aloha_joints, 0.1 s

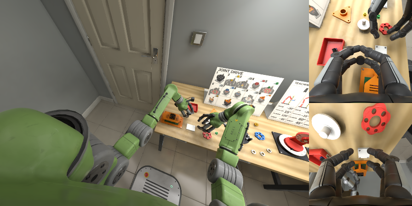R joints 10 -1 50 64 145 154 -64, 517 -161 61, -1 46 -89, -100 -3 0, 31, tips 19 -24 147, 18 24 146, -18 23 146, -18 -23 147. L joints -13 5 56 40 71 -104 56, 578 -73 73, 8 -65 -75, -99 -13 0, 0, tips 18 4 145, 18 -5 145, -18 -17 145, -18 17 145. Torso joints 648. Base. Camera 104 26 708, 58 22 -79, 35 -94 0
[-0.219, 0.093, 0.977, 0.705, 1.240, -1.813, 0.970, 0.00, 0.018, 0.004, 0.145, 0.018, -0.005, 0.145, -0.018, -0.017, 0.145, -0.018, 0.017, 0.145, 0.175, -0.015, 0.866, 1.115, 2.525, 2.682, -1.124, 0.25, 0.019, -0.024, 0.147, 0.018, 0.024, 0.146, -0.018, 0.023, 0.146, -0.018, -0.023, 0.147, 0.648, 0.000, 0.000, 0.000]

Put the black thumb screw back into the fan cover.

[-0.243, 0.026, 1.058, 0.729, 1.159, -1.818, 1.162, 0.00, 0.018, -0.023, 0.127, 0.018, 0.033, 0.116, -0.018, 0.024, 0.119, -0.018, -0.023, 0.119, 0.175, -0.015, 0.867, 1.115, 2.525, 2.682, -1.125, 0.25, 0.019, -0.024, 0.147, 0.018, 0.024, 0.147, -0.018, 0.023, 0.146, -0.018, -0.023, 0.146, 0.648, 0.000, 0.000, 0.000]
